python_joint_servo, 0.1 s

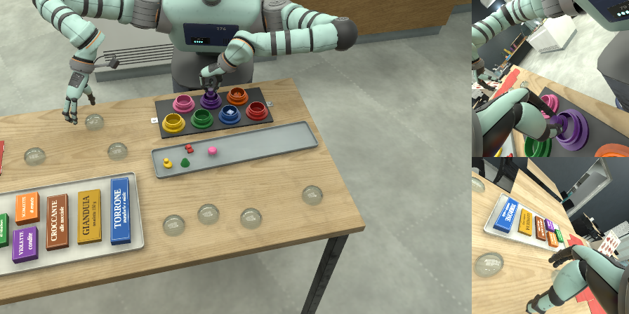R joints 135 94 -97 111 -130 94 -137, 595 -340 931, 0 0 -100, 90 -43 0, 71, tips 13 -3 105, 18 81 106, 4 81 105. L joints 125 65 -83 130 121 -52 14, 408 8 865, 0 0 -100, 0 100 0, 6, tips 13 -26 105, 13 -52 106, 6 -37 57. Torso joints 73. Base. Camera 1514 69 1822, -65 2 -76, -1 100 3
right.servo_j([2.350, 1.642, -1.692, 1.936, -2.275, 1.635, -2.389])
right.gripper.move(0.071)
right.move_thumb(0.013, -0.003, 0.105)
right.move_index(0.018, 0.081, 0.106)
right.move_middle(0.004, 0.081, 0.105)
left.servo_j([2.175, 1.138, -1.446, 2.262, 2.115, -0.905, 0.237])
left.gripper.move(0.006)
left.move_thumb(0.013, -0.026, 0.105)
left.move_index(0.013, -0.052, 0.106)
left.move_middle(0.006, -0.037, 0.057)
torso.move(0.073)
base.move(0.000, 0.000, 0.000)

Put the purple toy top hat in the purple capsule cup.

left.servo_j([2.168, 1.136, -1.450, 2.266, 2.101, -0.899, 0.240])
left.gripper.move(0.000)
left.move_thumb(0.013, -0.033, 0.103)
left.move_index(0.014, -0.045, 0.104)
